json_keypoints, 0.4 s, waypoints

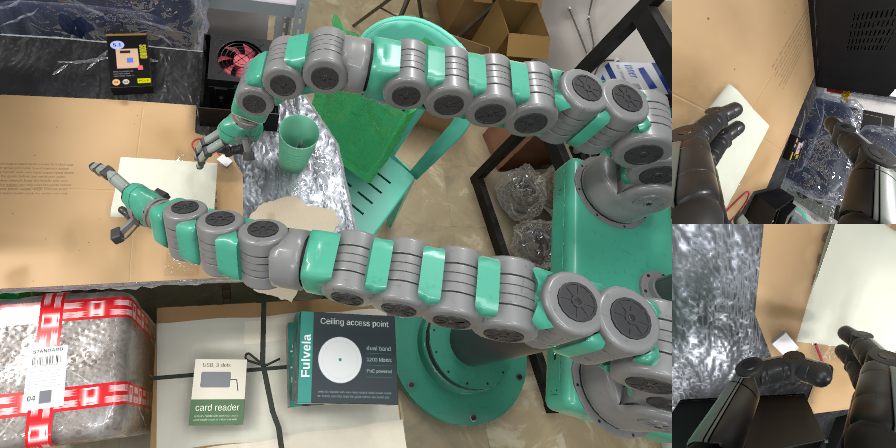R 902 -70 32, 20 13 -97, 81 54 24, 23, tips 0 26 100, 12 66 146, -12 66 147. L 1068 112 96, 80 -33 -50, 46 -19 87, 90, tips 0 54 146, 12 -53 147, -12 -53 147. Camera 703 453 948, -8 -44 -90, -95 -24 20
{"right": {"points": [877.3, -85.9, 148.3, 884.4, -81.4, 26.7, 919.0, -58.3, 37.1], "thumb": [0.0, 26.3, 100.1], "index": [11.5, 66.2, 146.4], "middle": [-11.5, 66.2, 146.7]}, "left": {"points": [971.9, 151.6, 155.5, 1093.7, 102.2, 143.3, 1042.8, 122.8, 48.0], "thumb": [0.0, 54.2, 145.6], "index": [11.5, -52.9, 146.6], "middle": [-11.5, -52.8, 146.9]}}

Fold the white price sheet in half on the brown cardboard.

{"right": {"points": [875.7, -82.6, 164.5, 877.9, -81.2, 41.5, 921.7, -52.0, 54.6], "thumb": [0.0, -16.7, 136.3], "index": [11.5, 45.2, 145.4], "middle": [-11.5, 46.2, 145.7]}, "left": {"points": [960.8, 157.7, 170.5, 1086.2, 106.9, 164.8, 1028.2, 130.4, 56.3], "thumb": [0.0, 63.2, 145.6], "index": [11.5, -62.9, 146.6], "middle": [-11.5, -62.8, 146.9]}}
